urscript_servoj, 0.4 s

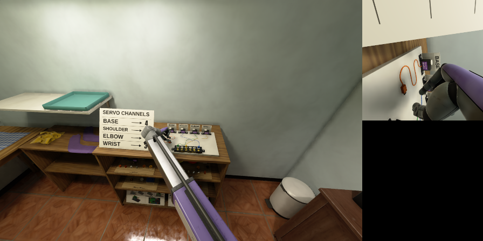R joints -47 92 267 -51 -73 19, 707 475 72, 24 -62 -75, 94 35 1, 5, tips 15 31 122, 15 65 123, 6 36 87, -8 31 78, -18 32 70. Torso joints 555. Base. Camera 42 198 705, 81 23 -55, 27 -96 0
servoj([-0.8221, 1.6087, 0.267, -0.8869, -1.2804, 0.3338])
rq_move(242)
set_thumb([0.015, 0.031, 0.122])
set_index([0.015, 0.065, 0.123])
set_middle([0.006, 0.036, 0.087])
set_ring([-0.008, 0.031, 0.078])
set_little([-0.018, 0.032, 0.070])
set_torso([0.555])
set_base([0.000, 0.000, 0.0000])

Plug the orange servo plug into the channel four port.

servoj([-0.8313, 1.5906, 0.288, -0.8975, -1.3304, 0.3930])
set_middle([0.006, 0.036, 0.086])
set_ring([-0.008, 0.031, 0.077])
